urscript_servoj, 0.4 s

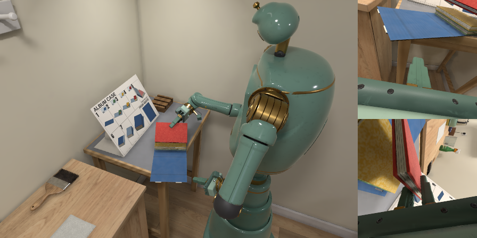R joints 9 2 -6 93 83 -78 21, 468 -50 949, 39 83 -41, -19 51 84, 14. L joints 15 36 -102 94 -43 -92 -31, 264 143 816, 94 -16 -31, -17 -99 1, 0. Torso joints 448. Base. Camera 83 887 1733, 28 -76 -59, -93 -36 1
servoj([0.1541, 0.0363, -0.1013, 1.6159, 1.4568, -1.3587, 0.3706]) # right
rq_move(223) # right
servoj([0.2605, 0.6243, -1.7718, 1.6350, -0.7535, -1.6012, -0.5450]) # left
rq_move(255) # left
set_torso([0.448])
set_base([0.000, 0.000, 0.0000])

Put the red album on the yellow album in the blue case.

servoj([0.1595, 0.0330, -0.1004, 1.5724, 1.4684, -1.3463, 0.3324]) # right
rq_move(254) # right
